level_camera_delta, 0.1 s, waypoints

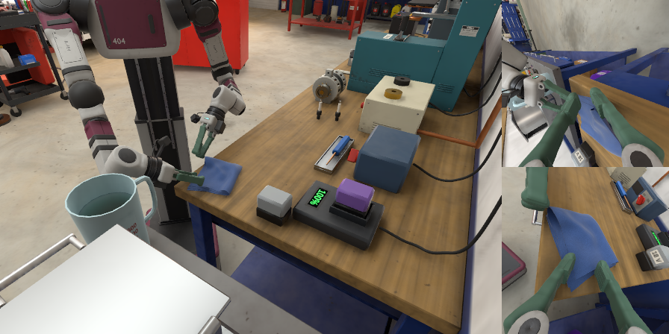R -163 541 678, 75 55 37, 59 -30 -75, 34. L -168 531 805, -36 62 -70, 21 78 59, 18. Camera 1453, 0 59 81, 100 0 0

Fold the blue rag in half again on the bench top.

R500500500501499499500 L498479509500500501500
